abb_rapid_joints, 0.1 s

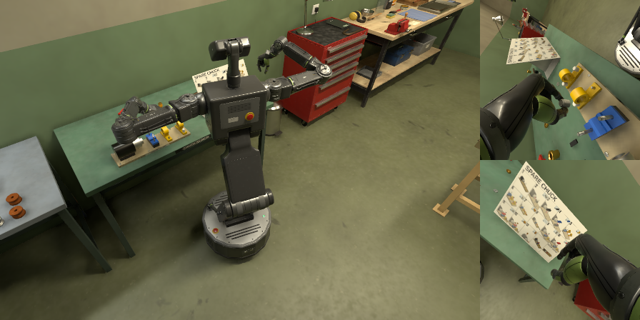R joints 96 85 -73 120 97 -73 7, 399 -319 1146, 0 -1 -100, 87 50 0, 14, tips 15 27 125, 15 67 125, 7 44 74, -10 40 66, -21 39 60. L joints 90 111 -101 124 116 -51 -84, 307 387 991, 34 8 -94, -23 97 0, 5, tips 15 -32 124, 16 -58 126, 7 -45 63, -10 -43 56, -22 -42 51. Torso joints 473. Base. Camera -1089 359 1980, 67 -23 -71, -33 -94 0
T_ROB_R: MoveAbsJ [96.1,85.1,-73.3,120.3,97.3,-72.8,7.4], vmax, fine, tool0;
T_ROB_R: g_MoveTo 13.6;
T_ROB_R: Set_thumb [15.3,26.7,124.7];
T_ROB_R: Set_index [15.3,66.9,125.4];
T_ROB_R: Set_middle [6.6,43.7,74.2];
T_ROB_R: Set_ring [-9.8,40.2,65.8];
T_ROB_R: Set_little [-21.5,39.1,59.6];
T_ROB_L: MoveAbsJ [89.7,111.1,-100.6,123.7,116.2,-51.1,-84.2], vmax, fine, tool0;
T_ROB_L: g_MoveTo 4.8;
T_ROB_L: Set_thumb [15.4,-32.0,123.8];
T_ROB_L: Set_index [15.7,-58.5,125.5];
T_ROB_L: Set_middle [6.6,-45.1,63.1];
T_ROB_L: Set_ring [-9.9,-43.1,56.2];
T_ROB_L: Set_little [-21.9,-42.1,51.1];
Set_torso [472.8];
Set_base [0.0,0.0,0.0];

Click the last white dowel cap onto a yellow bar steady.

T_ROB_R: MoveAbsJ [96.3,85.0,-73.1,120.1,97.5,-73.2,7.4], vmax, fine, tool0;
T_ROB_R: g_MoveTo 13.8;
T_ROB_R: Set_thumb [15.0,26.2,124.7];
T_ROB_R: Set_index [15.4,67.4,124.7];
T_ROB_R: Set_middle [6.6,43.7,74.3];
T_ROB_R: Set_ring [-9.8,40.3,65.7];
T_ROB_R: Set_little [-21.2,39.1,60.2];
T_ROB_L: MoveAbsJ [86.1,111.5,-106.6,127.6,113.6,-43.6,-87.6], vmax, fine, tool0;
T_ROB_L: g_MoveTo 0.0;
T_ROB_L: Set_thumb [16.2,-37.4,122.8];
T_ROB_L: Set_index [16.4,-52.6,124.2];
T_ROB_L: Set_middle [6.5,-45.3,63.6];
T_ROB_L: Set_ring [-10.1,-42.5,56.6];
T_ROB_L: Set_little [-21.9,-41.1,52.1];
Set_torso [470.7];
Set_base [0.1,-0.1,0.0];
